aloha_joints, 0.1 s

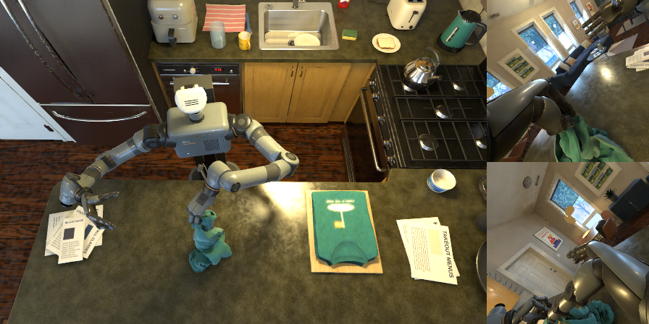R joints 4 62 35 102 -55 58 -131, 476 -330 422, 16 99 4, 99 -16 1, 96, tips 17 -13 122, 29 106 123, 6 107 125, -18 107 121. L joints 82 52 -37 100 -100 73 -159, 518 -41 330, 21 -20 -96, -68 68 -29, 1, tips 14 -36 124, 24 -50 125, 6 -57 124, -13 -50 119. Torso joints 630. Base. Camera 882 112 1459, -45 5 -89, 14 99 -1
[1.432, 0.912, -0.649, 1.750, -1.737, 1.271, -2.776, 0.01, 0.014, -0.036, 0.124, 0.024, -0.050, 0.125, 0.006, -0.057, 0.124, -0.013, -0.050, 0.119, 0.070, 1.088, 0.614, 1.780, -0.952, 1.017, -2.290, 1.00, 0.017, -0.013, 0.122, 0.029, 0.106, 0.123, 0.006, 0.107, 0.125, -0.018, 0.107, 0.121, 0.630, 0.000, 0.000, 0.000]

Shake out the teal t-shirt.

[1.477, 0.934, -0.615, 1.719, -1.733, 1.278, -2.769, 0.00, 0.023, -0.077, 0.102, 0.022, -0.025, 0.111, 0.006, -0.047, 0.119, -0.013, -0.048, 0.118, 0.070, 1.089, 0.615, 1.780, -0.952, 1.017, -2.289, 1.00, 0.017, -0.013, 0.122, 0.029, 0.106, 0.124, 0.006, 0.107, 0.125, -0.018, 0.107, 0.121, 0.630, 0.000, 0.000, 0.000]
